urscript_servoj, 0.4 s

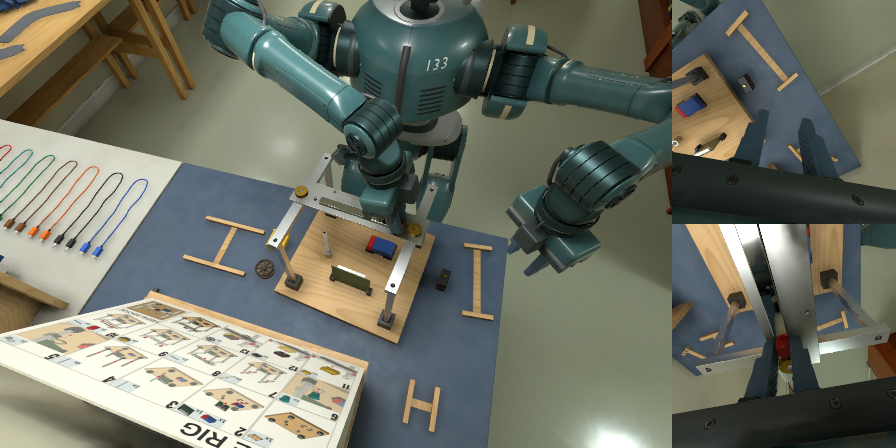R joints 128 7 -111 83 -45 69 160, 439 70 258, 3 25 -97, -100 9 0, 14. L joints 124 53 -105 96 -69 100 -4, 450 278 262, 0 0 -100, 73 69 0, 33. Torso joints 345. Base. Camera 775 105 805, -47 -22 -86, -32 94 -6
servoj([2.2367, 0.1264, -1.9336, 1.4503, -0.7923, 1.1956, 2.7925]) # right
rq_move(221) # right
servoj([2.1658, 0.9212, -1.8321, 1.6811, -1.1980, 1.7479, -0.0657]) # left
rq_move(179) # left
set_torso([0.345])
set_base([0.000, 0.000, 0.0000])

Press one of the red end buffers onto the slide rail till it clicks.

servoj([2.2230, 0.1234, -1.9434, 1.4591, -0.8023, 1.1757, 2.7950]) # right
rq_move(255) # right
servoj([2.1641, 0.9192, -1.8325, 1.6767, -1.1982, 1.7477, -0.0682]) # left
